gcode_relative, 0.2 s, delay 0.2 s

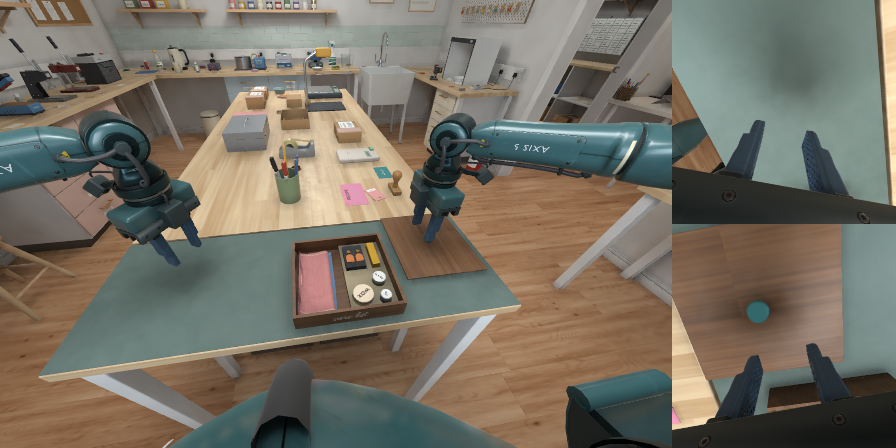R 474 -272 82, -1 0 -100, -100 -6 1, 46. L 454 224 112, -1 0 -100, 86 -50 -1, 40. Base. Camera 112 -13 437, 75 -12 -66, -16 -99 0

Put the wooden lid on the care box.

T1 G91 G1 X5.7 Y-9.5 Z-3.3 A-0.1 B-0.1 C-0.3 S46.3
